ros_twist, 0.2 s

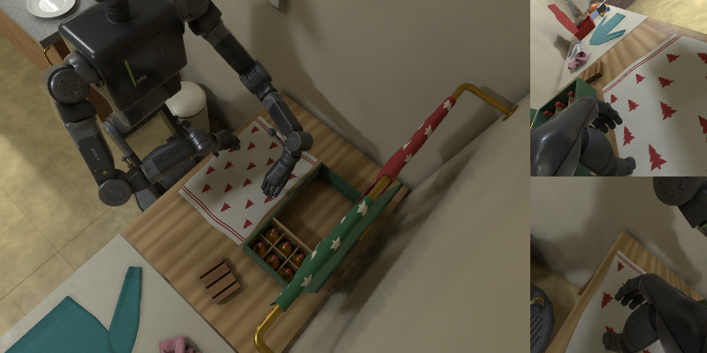R 272 85 835, 0 -1 -100, 4 100 -1, 52, tips 15 13 124, 21 81 126, 4 80 125, -12 81 122, -28 82 110. L 506 106 834, -1 0 -100, -6 100 0, 54, tips 15 -11 125, 21 -80 126, 4 -81 125, -13 -80 122, -28 -82 109. Base. Camera 778 -359 2052, -23 35 -91, 74 67 7

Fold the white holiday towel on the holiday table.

right_twist: {linear: {x: -0.022, y: 0.047, z: -0.137}, angular: {x: 0.02, y: 0.02, z: 0.14}}
right_gripper: {position: 0.043}
right_thumb: {thumb_x: 0.005, thumb_y: 0.050, thumb_z: -0.005}
right_index: {index_x: 0.000, index_y: -0.017, index_z: -0.005}
right_middle: {middle_x: 0.000, middle_y: -0.013, middle_z: -0.005}
right_ring: {ring_x: 0.000, ring_y: 0.000, ring_z: 0.000}
right_little: {little_x: 0.000, little_y: 0.000, little_z: 0.000}
left_twist: {linear: {x: 0.008, y: -0.001, z: -0.131}, angular: {x: 0.01, y: -0.02, z: -0.21}}
left_gripper: {position: 0.052}
left_thumb: {thumb_x: 0.000, thumb_y: 0.012, thumb_z: 0.000}
left_index: {index_x: 0.000, index_y: -0.006, index_z: 0.000}
left_middle: {middle_x: 0.000, middle_y: 0.000, middle_z: 0.000}
left_ring: {ring_x: 0.000, ring_y: 0.000, ring_z: 0.000}
left_little: {little_x: 0.000, little_y: 0.000, little_z: 0.000}
cmd_vel: {linear: {x: 0.000, y: 0.000}, angular: {z: 0.00}}
